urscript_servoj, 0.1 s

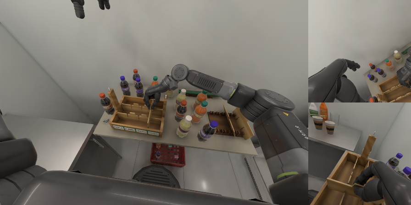R joints 78 21 -81 88 110 -61 -18, 393 69 1057, -34 10 -94, 13 99 6, 0, tips 15 38 125, 23 52 126, 6 54 125, -10 43 56, -22 42 51. L joints 124 41 -63 96 90 -115 55, 389 200 1441, 0 0 -100, -100 0 0, 96, tips 15 12 123, 24 -105 124, 6 -106 125, -10 -40 66, -22 -39 60. Torso joints 396. Head 7 50. Camera 69 11 1483, 64 8 -77, 12 -99 0
servoj([1.3566, 0.3738, -1.4206, 1.5436, 1.9135, -1.0569, -0.3115]) # right
rq_move(255) # right
set_thumb([0.015, 0.038, 0.125]) # right
set_index([0.023, 0.052, 0.126]) # right
set_middle([0.006, 0.054, 0.125]) # right
set_ring([-0.010, 0.043, 0.056]) # right
set_little([-0.022, 0.042, 0.051]) # right
servoj([2.1591, 0.7147, -1.0936, 1.6734, 1.5741, -2.0137, 0.9518]) # left
rq_move(0) # left
set_thumb([0.015, 0.012, 0.123]) # left
set_index([0.024, -0.105, 0.124]) # left
set_middle([0.006, -0.106, 0.125]) # left
set_ring([-0.010, -0.040, 0.066]) # left
set_little([-0.022, -0.039, 0.060]) # left
set_torso([0.396])
set_head([0.1239, 0.8730])

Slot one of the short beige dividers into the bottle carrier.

servoj([1.3459, 0.3732, -1.4234, 1.5398, 1.9081, -1.0522, -0.3198]) # right
set_thumb([0.018, 0.054, 0.119]) # right
set_index([0.021, 0.042, 0.122]) # right
set_middle([0.006, 0.049, 0.122]) # right
set_ring([-0.011, 0.042, 0.056]) # right
set_little([-0.021, 0.041, 0.052]) # right
set_index([0.024, -0.106, 0.124]) # left
set_middle([0.005, -0.106, 0.125]) # left
set_little([-0.021, -0.039, 0.061]) # left
